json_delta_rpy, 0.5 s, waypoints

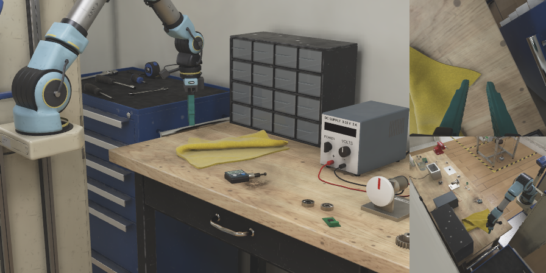R 685 -88 964, 1 0 -100, 58 82 0, 30. Camera -633 -1681 1501, 63 73 -28, 76 -65 -1

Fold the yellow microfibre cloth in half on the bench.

{"arm": {"position": {"x": 0.6, "y": 0.1, "z": -46.5}, "rotation": {"roll": 0.1, "pitch": 0.1, "yaw": -0.4}}}
